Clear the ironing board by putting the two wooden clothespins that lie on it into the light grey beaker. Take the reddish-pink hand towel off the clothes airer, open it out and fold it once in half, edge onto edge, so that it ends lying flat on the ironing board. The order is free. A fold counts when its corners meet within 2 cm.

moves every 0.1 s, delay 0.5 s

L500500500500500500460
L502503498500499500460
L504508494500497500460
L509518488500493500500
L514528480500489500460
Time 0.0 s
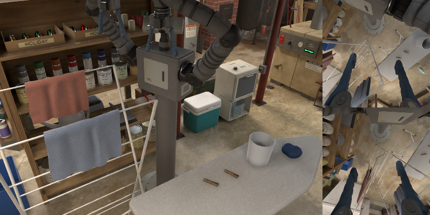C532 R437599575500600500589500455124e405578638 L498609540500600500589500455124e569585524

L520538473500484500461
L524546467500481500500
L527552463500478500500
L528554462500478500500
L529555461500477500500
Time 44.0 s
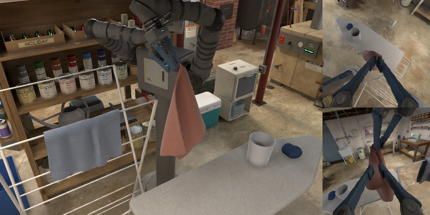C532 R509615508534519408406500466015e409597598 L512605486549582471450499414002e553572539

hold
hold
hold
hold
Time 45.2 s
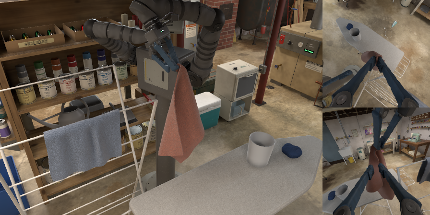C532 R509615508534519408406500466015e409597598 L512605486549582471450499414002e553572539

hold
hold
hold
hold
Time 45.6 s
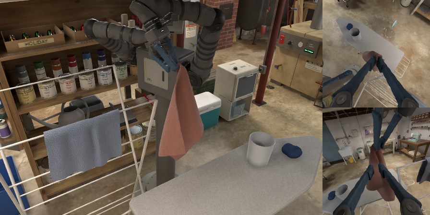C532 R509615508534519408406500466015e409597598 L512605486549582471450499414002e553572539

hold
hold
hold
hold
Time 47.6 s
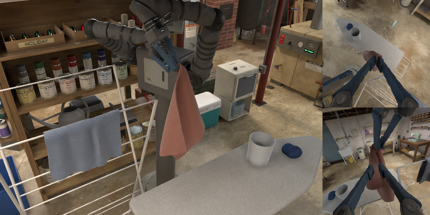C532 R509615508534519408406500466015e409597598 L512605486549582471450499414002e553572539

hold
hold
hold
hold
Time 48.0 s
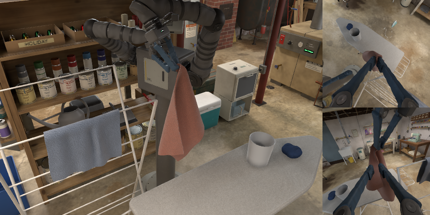C532 R509615508534519408406500466015e409597598 L512605486549582471450499414002e553572539

R500500499499500500508 L500500500500501500500
R501499497499500501500 L500500500500502500500
R501500495498499502500e503498500 L500500500500504500500
R502499493497499503500 L500500500500506500500
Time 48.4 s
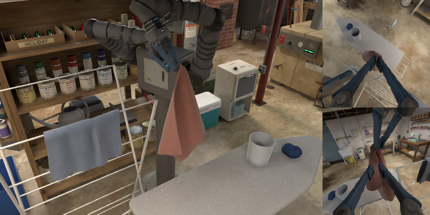C532 R509615508534519408406500466015e409597598 L512605486549582471450499414002e553572539

R503499492496499504500 L500500500500509500500
R504499490495499505500 L500500499500511500500
R505499487495498506500 L500499499500513500500
R505499485494498506500 L499499499500515500500
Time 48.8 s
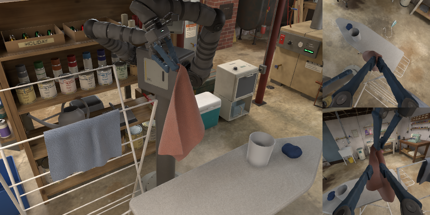C532 R509615508534519408406499465023e409597598 L512605486549582470448499415002e554572539

R504498485494498507500 L499499499500515500500
R505498485493498507500 L499500499500516500500
R505498486494498507500 L499500499500514500500
R504499487494498506500 L499500499500513500500
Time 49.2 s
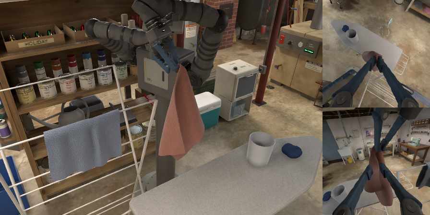C532 R510614504534516407407492464023e411596597 L512605486545582464439499421002e558573538

R504499489495499505500 L499500500500511500500
R502499491496499504500 L499500500500510500500
R502500493 L500500500500507500500
R501500495498499502500 L500500499500505500500
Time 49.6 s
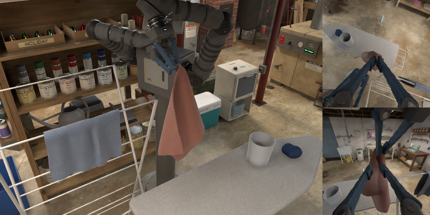C532 R512614499535512407409481463023e413597594 L512605486537582456424499435002e564575536

R501500497
hold
hold
hold
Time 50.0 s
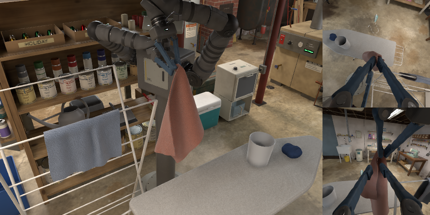C532 R512613496536510407410475463023e414598593 L512605486533582453418500442002e568577534

hold
hold
hold
hold
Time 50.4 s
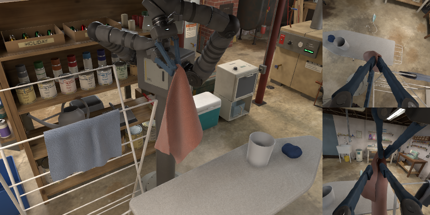C532 R513613495536509407411474463023e414599592 L511605486532582452417499444002e568577534

hold
hold
hold
hold
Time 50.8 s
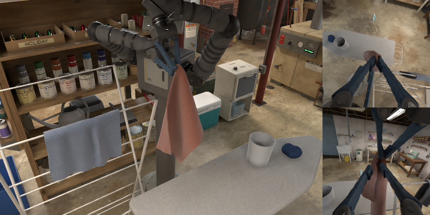C532 R513613495536509407411474463023e414599592 L511605485532582452417500444002e568577534

hold
hold
hold
hold
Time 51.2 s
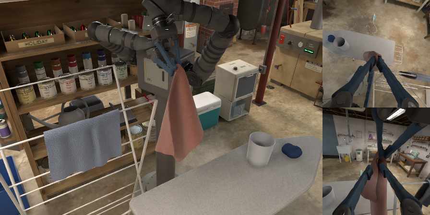C532 R513613495536509407411474463023e414599592 L511605485532582452417500444002e568577534

hold
hold
hold
hold
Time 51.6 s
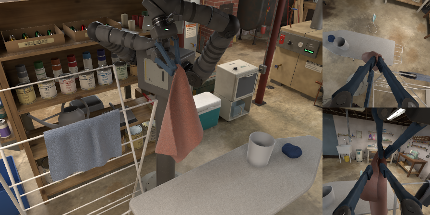C532 R513613495536509407411474463023e414599592 L511605485532582452417500444002e568577534

hold
hold
hold
hold
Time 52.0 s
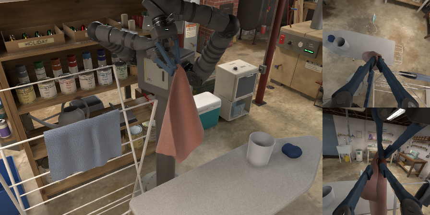C532 R513613495536509407411474463023e414599592 L511605485532582452417500444002e568577534

hold
hold
hold
hold
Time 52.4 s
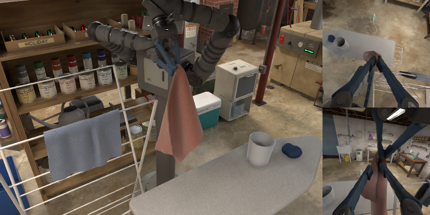C532 R513613495536509407411474463023e414599592 L511605485532582452417500444002e568577534

hold
hold
hold
hold
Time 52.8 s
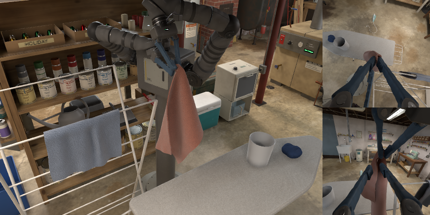C532 R513613495536509407411474463023e414599592 L511605485532582452417500444002e568577534

hold
hold
hold
hold
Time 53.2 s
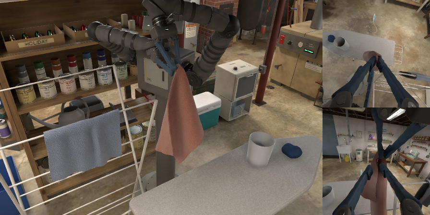C532 R513613495536509407411474463023e414599592 L511605485532582452417500444002e568577534

hold
hold
hold
hold
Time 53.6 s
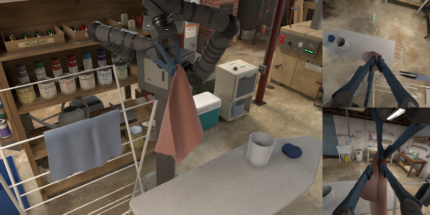C532 R513613495536509407411474463023e414599592 L511605485532582452417500444002e568577534

R501500498500500500506
R503500496
R506501492e508499496
R508502490
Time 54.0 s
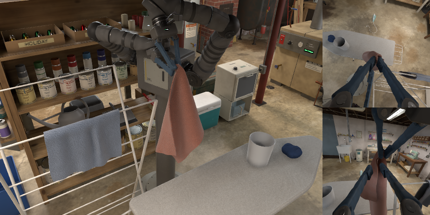C532 R513613495536509407411474463023e414599592 L511605485532582452417500444002e568577534

R509503487
R510503486
R509503485
R509503486
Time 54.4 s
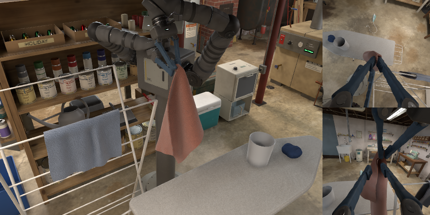C532 R514614493536509407411474462029e415599591 L511605485532582452417500444002e568577534

R508503487
R508503488
R507502490
R505501492
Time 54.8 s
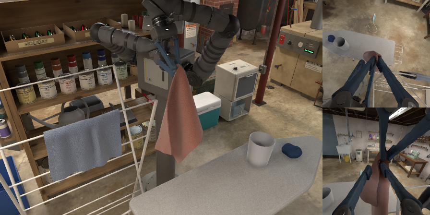C532 R517614489536509407411474463029e419600588 L511605485532582452417500444002e568577534

hold
hold
hold
hold
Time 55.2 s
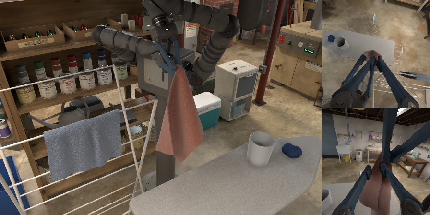C532 R519615485536509407411474463029e422602585 L511605485532582452417500444002e568577534

hold
hold
hold
hold
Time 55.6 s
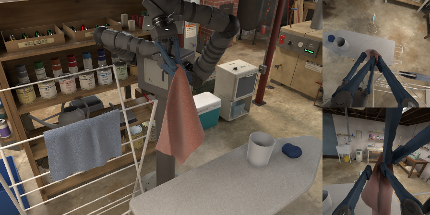C532 R520615484536509407411474463029e423602584 L511605485532582452417499444002e568577534

hold
hold
hold
hold
